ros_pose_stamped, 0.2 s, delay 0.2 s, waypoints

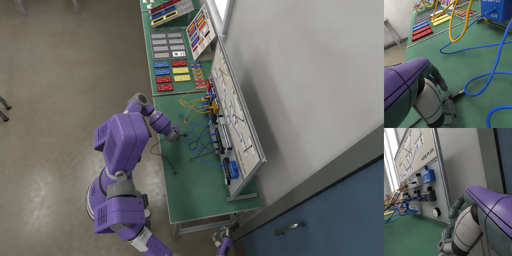R 475 -264 119, -10 86 -50, 80 37 47, 12, tips 18 28 106, 18 66 108, 6 43 74, -10 40 66. L 365 416 21, 24 0 -97, -1 -100 0, 11, tips 18 -29 106, 17 -65 108, 6 -43 74, -10 -40 66. Base. Camera 167 -446 1576, 17 50 -85, 98 -19 8
right_pose: {position: {x: 0.4749, y: -0.2641, z: 0.1194}, orientation: {x: -0.369, y: -0.784, z: -0.423, w: 0.265}}
right_gripper: {position: 0.0118}
right_thumb: {thumb_x: 0.0176, thumb_y: 0.0280, thumb_z: 0.1061}
right_index: {index_x: 0.0177, index_y: 0.0662, index_z: 0.1078}
right_middle: {middle_x: 0.0065, middle_y: 0.0433, middle_z: 0.0738}
right_ring: {ring_x: -0.0100, ring_y: 0.0399, ring_z: 0.0661}
left_pose: {position: {x: 0.3648, y: 0.4157, z: 0.0213}, orientation: {x: 0.993, y: -0.006, z: 0.122, w: 0.001}}
left_gripper: {position: 0.0108}
left_thumb: {thumb_x: 0.0176, thumb_y: -0.0285, thumb_z: 0.1063}
left_index: {index_x: 0.0174, index_y: -0.0655, index_z: 0.1077}
left_middle: {middle_x: 0.0061, middle_y: -0.0431, middle_z: 0.0742}
left_ring: {ring_x: -0.0100, ring_y: -0.0401, ring_z: 0.0658}
base: {forward: 0.0000, left: 0.0000, turn_left: 0.000}

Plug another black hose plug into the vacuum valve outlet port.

right_pose: {position: {x: 0.4750, y: -0.2644, z: 0.1196}, orientation: {x: -0.369, y: -0.784, z: -0.423, w: 0.265}}
right_gripper: {position: 0.0121}
right_thumb: {thumb_x: 0.0176, thumb_y: 0.0279, thumb_z: 0.1061}
right_middle: {middle_x: 0.0065, middle_y: 0.0432, middle_z: 0.0732}
right_ring: {ring_x: -0.0100, ring_y: 0.0398, ring_z: 0.0655}
left_pose: {position: {x: 0.3738, y: 0.4238, z: 0.0171}, orientation: {x: 0.992, y: 0.024, z: 0.122, w: -0.003}}
left_gripper: {position: 0.0109}
left_thumb: {thumb_x: 0.0173, thumb_y: -0.0283, thumb_z: 0.1058}
left_index: {index_x: 0.0177, index_y: -0.0645, index_z: 0.1076}
left_middle: {middle_x: 0.0060, middle_y: -0.0434, middle_z: 0.0738}
left_ring: {ring_x: -0.0104, ring_y: -0.0404, ring_z: 0.0654}
base: {forward: 0.0002, left: 0.0005, turn_left: -0.001}
